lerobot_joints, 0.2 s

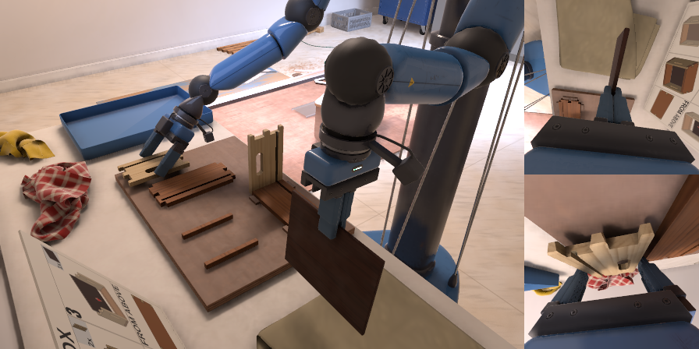R joints 12 18 48 21 -23 -28, 655 -301 48, 71 0 -70, 0 100 0, 89. L joints 7 26 81 0 -103 -97, 598 281 224, 7 0 -100, 100 0 7, 5. Torso joints 815. Base. Camera 932 595 617, -47 -68 -56, -82 57 -1
{"right_j1.pos": 11.6, "right_j2.pos": 18.1, "right_j3.pos": 48.5, "right_j4.pos": 21.1, "right_j5.pos": -23.1, "right_j6.pos": -27.6, "right_grip.pos": 95, "left_j1.pos": 7.3, "left_j2.pos": 26.0, "left_j3.pos": 81.0, "left_j4.pos": 0.2, "left_j5.pos": -103.2, "left_j6.pos": -97.3, "left_grip.pos": 6, "t1.pos": 815.0, "forward.pos": 0.0, "left.pos": 0.0, "turn_left.pos": 0.0}

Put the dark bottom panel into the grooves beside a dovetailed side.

{"right_j1.pos": 11.5, "right_j2.pos": 17.7, "right_j3.pos": 50.1, "right_j4.pos": 19.5, "right_j5.pos": -24.6, "right_j6.pos": -25.2, "right_grip.pos": 85, "left_j1.pos": 7.3, "left_j2.pos": 26.0, "left_j3.pos": 81.1, "left_j4.pos": 0.2, "left_j5.pos": -103.3, "left_j6.pos": -97.3, "left_grip.pos": 0, "t1.pos": 815.1, "forward.pos": 0.0, "left.pos": 0.1, "turn_left.pos": 0.0}
